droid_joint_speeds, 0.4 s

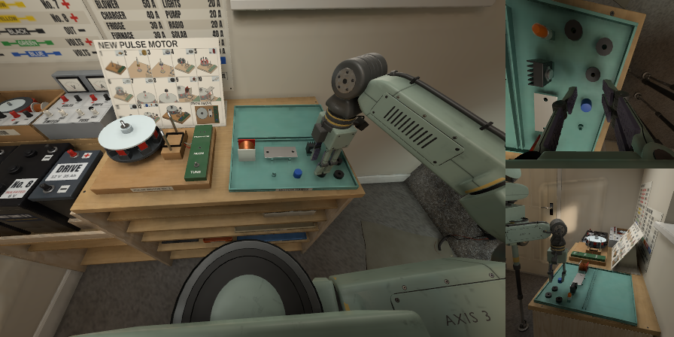R joints 95 102 -73 119 109 -98 -73, 561 -218 68, 0 1 -100, -99 -17 -1, 43. Torso joints 565. Base. Head -3 52. Camera 231 -5 468, 62 -4 -78, -6 -100 0

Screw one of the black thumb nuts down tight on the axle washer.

[0.07, 0.00, -0.05, -0.07, -0.03, 0.02, -0.29, 0.65, -0.003, 0.000, 0.000, 0.000, 0.00, 0.00]
